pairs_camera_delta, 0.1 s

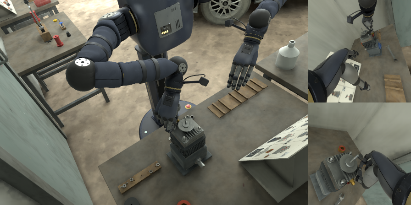R 68 92 843, 11 74 67, -42 64 -64, 2, tips 16 35 106, 18 58 107, 6 45 63, -10 42 56, -22 42 51. L 316 -98 895, 2 75 66, 52 -57 64, 96, tips 15 14 122, 21 -109 123, 4 -109 124, -13 -109 121, -28 -107 100. Base. Camera 894, -16 -66 -74

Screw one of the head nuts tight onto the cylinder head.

R: position x=-1 y=+3 z=+3 rotation rx=+0.9 ry=+2.3 rz=+3.2 grip=-2 thumb thumb_x=+4 thumb_y=+22 thumb_z=-14 index index_x=+5 index_y=-21 index_z=-15 middle middle_x=+0 middle_y=+0 middle_z=+0 ring ring_x=+0 ring_y=+0 ring_z=+0 little little_x=+0 little_y=+0 little_z=+0 | L: position x=+0 y=+1 z=-1 rotation rx=+0.1 ry=+0.0 rz=+0.0 thumb thumb_x=+0 thumb_y=+0 thumb_z=+0 ring ring_x=+0 ring_y=+0 ring_z=+0 little little_x=+0 little_y=+0 little_z=-1 | base forward=+0 left=+0 turn_left=+0.0
